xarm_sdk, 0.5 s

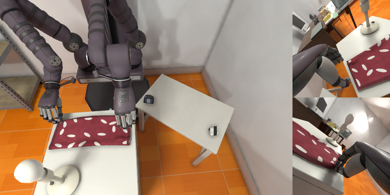R 535 -208 709, 48 0 -88, 88 0 48, 0, tips 17 34 141, 22 48 142, 5 45 140, -12 42 136, -28 45 120. L 594 107 815, -6 0 -100, -100 1 6, 60, tips 15 -4 139, 21 -79 140, 4 -80 140, -12 -80 136, -28 -83 120. Camera 909 170 1381, -57 6 -82, 9 100 1
right.set_servo_cartesian([534.6, -208.0, 709.3, 151.2, 0.0, 90.0])
right.set_gripper_position(0)
right.move_thumb(16.7, 33.5, 140.7)
right.move_index(22.1, 47.8, 142.1)
right.move_middle(5.0, 45.0, 140.3)
right.move_ring(-12.4, 41.9, 136.2)
right.move_little(-27.6, 45.0, 120.2)
left.set_servo_cartesian([593.7, 106.9, 815.5, 176.8, 0.1, -90.3])
left.set_gripper_position(449)
left.move_thumb(15.1, -4.3, 139.4)
left.move_index(20.7, -79.3, 140.3)
left.move_middle(3.7, -79.9, 140.2)
left.move_ring(-12.3, -80.4, 136.1)
left.move_little(-27.8, -82.8, 120.3)

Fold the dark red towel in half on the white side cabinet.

right.set_servo_cartesian([532.5, -207.3, 706.4, 151.2, 0.0, 90.0])
right.move_thumb(17.7, 60.5, 128.7)
right.move_index(19.1, 34.8, 134.1)
right.move_middle(4.0, 44.0, 137.3)
right.move_ring(-13.4, 49.9, 137.2)
right.move_little(-28.6, 53.0, 121.2)
left.set_servo_cartesian([593.7, 107.0, 815.5, 176.8, 0.1, -90.3])
left.set_gripper_position(450)
left.move_thumb(15.0, -3.7, 139.4)
left.move_index(20.6, -80.0, 140.2)
left.move_middle(4.1, -80.3, 140.1)
left.move_little(-27.5, -82.5, 120.8)
